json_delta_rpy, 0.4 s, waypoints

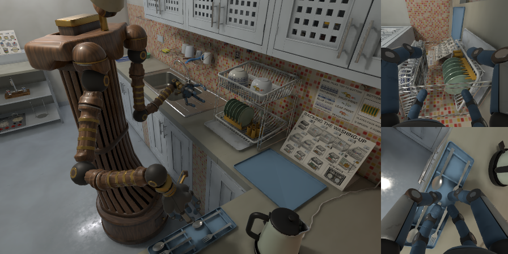R 642 -567 127, 40 18 -90, 50 -86 5, 24, tips 0 -22 179, 22 0 179, 0 22 179, -22 0 179. L 472 402 211, 84 -54 -10, -44 -56 -70, 129, tips 0 74 179, 74 0 179, 0 -75 179, -74 0 179. Base. Camera 799 -1179 980, -20 82 -54, 97 24 0

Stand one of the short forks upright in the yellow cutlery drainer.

{"right": {"position": {"x": -24.3, "y": -69.1, "z": -24.3}, "rotation": {"roll": 7.5, "pitch": 13.2, "yaw": -20.3}, "thumb": {"thumb_x": 0.0, "thumb_y": 0.1, "thumb_z": 0.0}, "index": {"index_x": -0.7, "index_y": 0.0, "index_z": 0.0}, "middle": {"middle_x": 0.0, "middle_y": 0.1, "middle_z": 0.0}, "ring": {"ring_x": 0.4, "ring_y": 0.0, "ring_z": 0.0}}, "left": {"position": {"x": -0.1, "y": 0.2, "z": -0.1}, "grip": 0.67, "thumb": {"thumb_x": 0.0, "thumb_y": 0.3, "thumb_z": 0.0}, "index": {"index_x": 0.7, "index_y": 0.0, "index_z": 0.0}, "middle": {"middle_x": 0.0, "middle_y": -0.4, "middle_z": 0.0}, "ring": {"ring_x": -0.7, "ring_y": 0.0, "ring_z": 0.0}}, "base": {"forward": 0.0, "left": 0.1, "turn_left": 0.0}}
